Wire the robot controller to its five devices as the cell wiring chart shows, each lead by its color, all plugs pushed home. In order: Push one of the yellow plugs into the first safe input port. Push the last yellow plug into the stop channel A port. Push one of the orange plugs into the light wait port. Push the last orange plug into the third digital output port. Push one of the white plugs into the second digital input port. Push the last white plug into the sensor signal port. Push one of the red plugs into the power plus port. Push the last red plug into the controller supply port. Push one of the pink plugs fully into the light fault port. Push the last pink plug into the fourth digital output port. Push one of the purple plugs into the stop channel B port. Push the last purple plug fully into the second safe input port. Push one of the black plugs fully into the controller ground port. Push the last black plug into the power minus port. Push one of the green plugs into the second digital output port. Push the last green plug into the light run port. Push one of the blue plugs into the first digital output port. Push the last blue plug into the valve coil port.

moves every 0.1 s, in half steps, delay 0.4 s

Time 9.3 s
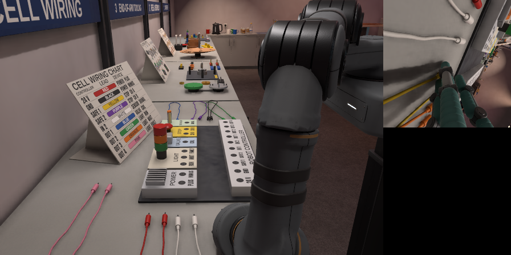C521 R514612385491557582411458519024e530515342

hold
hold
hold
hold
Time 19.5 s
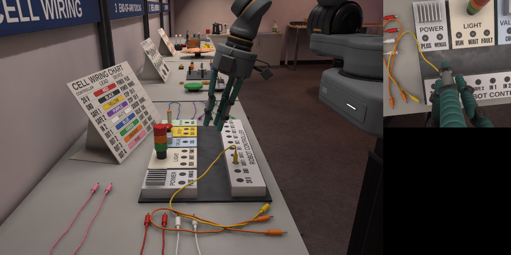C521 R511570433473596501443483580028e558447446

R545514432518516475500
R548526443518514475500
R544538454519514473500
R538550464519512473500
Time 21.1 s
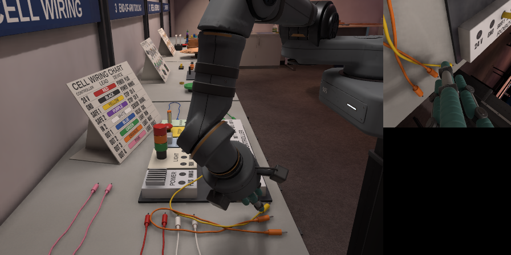C521 R532604395541576551456468584028e517493376

R504504503502500498500
R509508508507502495500
R515514510512504490500
R520518515514506486500
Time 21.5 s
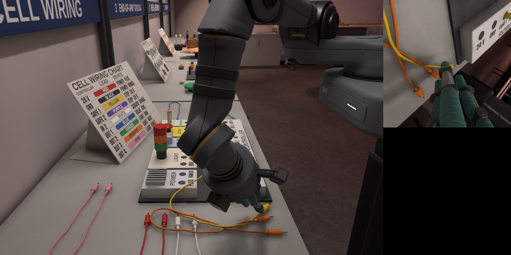C521 R532604395540577550456468584028e517494376

R523522518517506484500
R525522518516506486500
R522518516514506488500
R515514510509504491500
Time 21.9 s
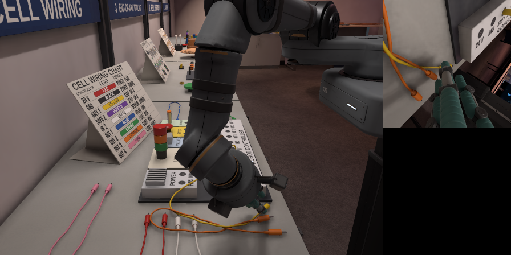C521 R534606397546571554456465583028e516498374

R507516505505502497500
R502516502
R500512500
R500508500500500502486
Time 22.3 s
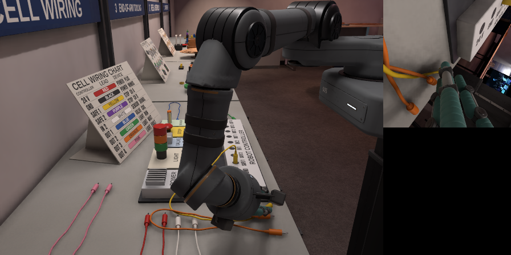C521 R539611400555559559456460580026e512511372

R500508498498500500500
hold
hold
hold
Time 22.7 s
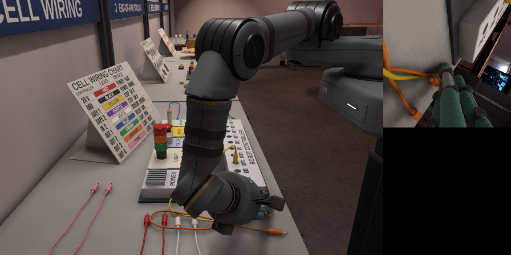C521 R540612401556557560456458580025e512515371

hold
hold
hold
hold
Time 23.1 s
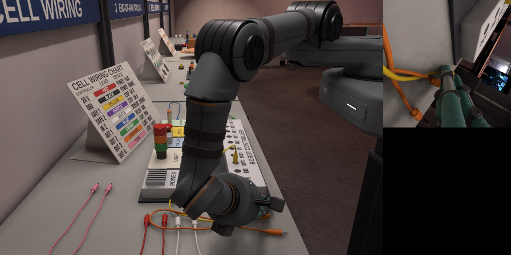C521 R539613401556557560456459580014e512515371

hold
hold
hold
hold
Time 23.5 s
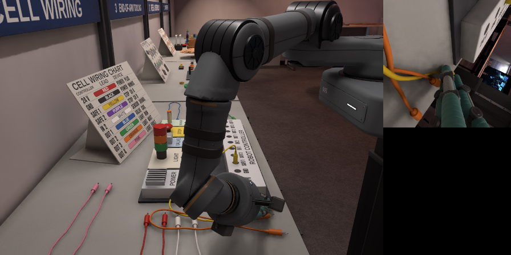C521 R539613401556557560456459580014e512515371

hold
hold
hold
hold
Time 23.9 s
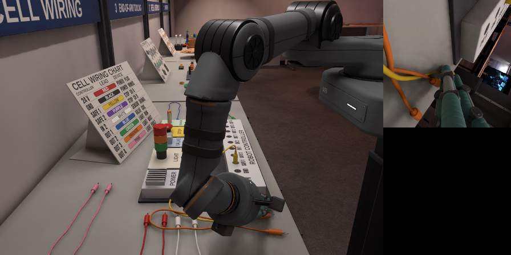C521 R539613401556557560456459580014e512515371

hold
hold
hold
hold
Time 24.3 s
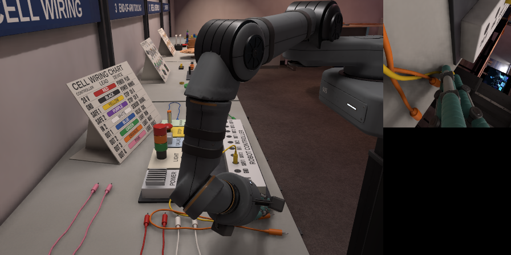C521 R540613401556557560456459580014e512515371

hold
hold
hold
hold
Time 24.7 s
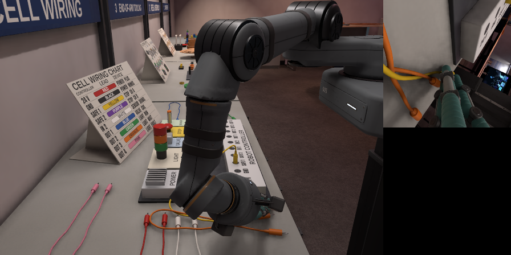C521 R540613401556557560456459580014e512515371

hold
hold
hold
hold
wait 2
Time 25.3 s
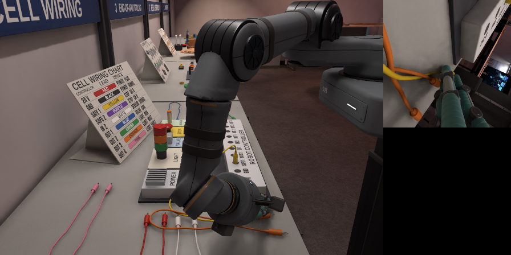C521 R540613401556557560456459580014e512515371

hold
hold
hold
hold
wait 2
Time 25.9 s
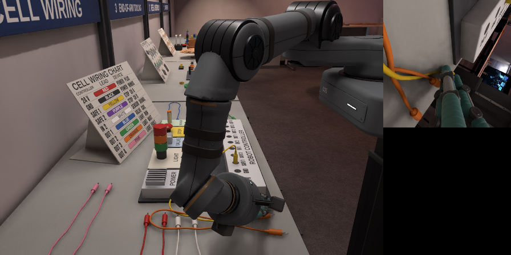C521 R540613401556557560456459580013e512515371

hold
hold
hold
hold
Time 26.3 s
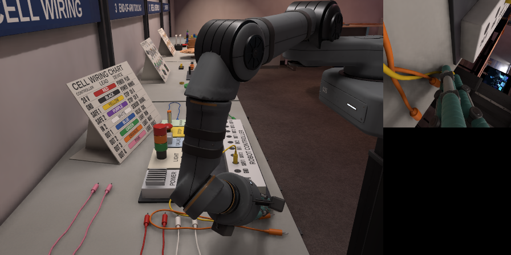C521 R540613401556557560456459580013e512515371

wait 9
R500506502500500502492
R500506502500500502492
R500506500498500502493
R500506500498500500494
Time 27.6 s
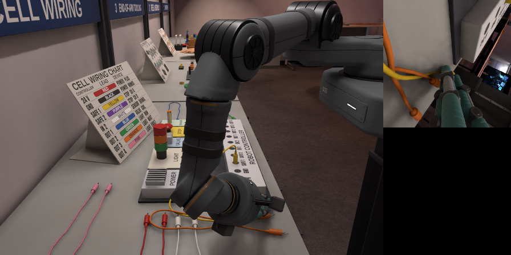C521 R540613401556557560456459580013e512515371

hold
hold
hold
hold
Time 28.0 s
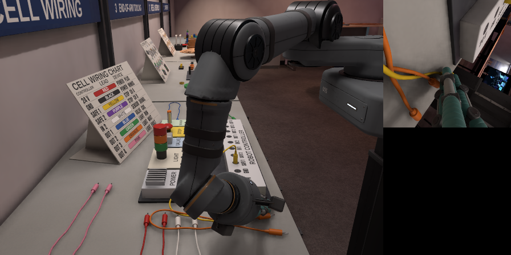C521 R540612401556557560456459580006e512515371

hold
hold
hold
hold
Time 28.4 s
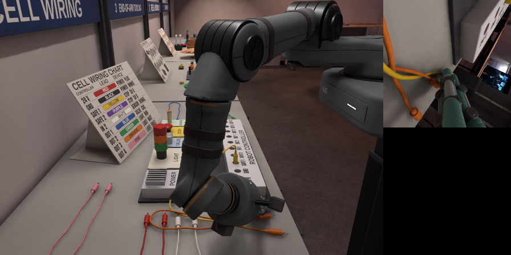C521 R539612401556557560456459580002e512515371

hold
hold
hold
hold
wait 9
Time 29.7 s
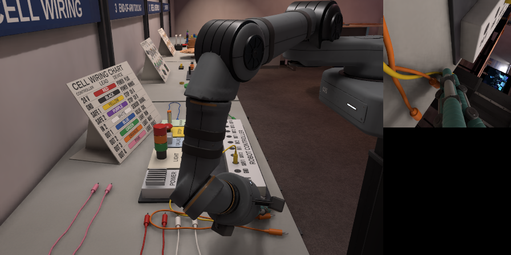C521 R540612401556557560456459580002e512515371

hold
hold
hold
hold
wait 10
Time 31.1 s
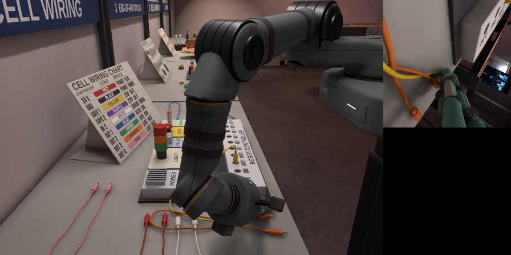C521 R540612401556557560456459580002e512515371

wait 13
R500502502498500502520
R500496502498500502522
R496482499497500504500
R493470495495500505500
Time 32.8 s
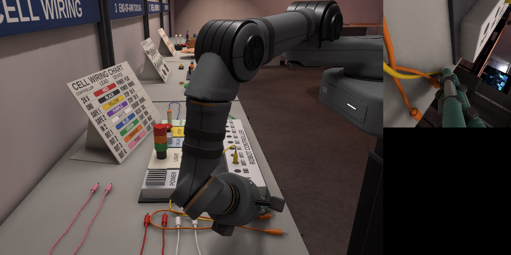C521 R540612401556557560456459580002e512515371

R484468485488500512500
R477474480481500517500
R475482478481500517500
R475490480483500516500
